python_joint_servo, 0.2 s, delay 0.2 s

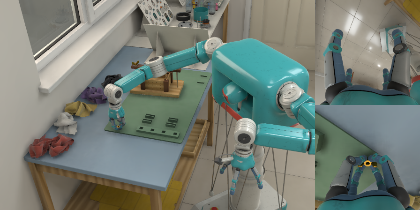R joints 59 44 -48 60 68 -89 77, 577 -357 21, 0 0 -100, 57 -82 0, 12, tips 0 -11 123, 11 0 122, 0 15 123, -14 0 123. L joints 66 92 -52 117 -77 93 -18, 385 397 215, 0 0 -100, 51 -86 0, 126, tips 0 73 123, 73 0 123, 0 -73 123, -73 0 123. Torso joints 404. Base. Camera 1036 1161 1224, -34 -75 -57, -89 45 -6
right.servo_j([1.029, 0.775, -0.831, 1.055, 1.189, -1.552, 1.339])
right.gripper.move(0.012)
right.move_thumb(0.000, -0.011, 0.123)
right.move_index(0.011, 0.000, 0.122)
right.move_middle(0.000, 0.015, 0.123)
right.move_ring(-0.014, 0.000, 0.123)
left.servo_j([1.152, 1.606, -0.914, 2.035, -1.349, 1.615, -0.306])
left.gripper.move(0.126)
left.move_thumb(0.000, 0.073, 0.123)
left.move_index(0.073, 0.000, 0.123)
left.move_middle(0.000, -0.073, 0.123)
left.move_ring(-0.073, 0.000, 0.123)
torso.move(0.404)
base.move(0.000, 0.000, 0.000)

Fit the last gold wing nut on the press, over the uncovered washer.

right.servo_j([1.038, 0.790, -0.822, 1.080, 1.196, -1.577, 1.351])
right.gripper.move(0.000)
right.move_thumb(0.000, -0.001, 0.119)
right.move_index(0.001, 0.001, 0.116)
right.move_middle(-0.001, -0.002, 0.114)
right.move_ring(0.002, 0.001, 0.114)
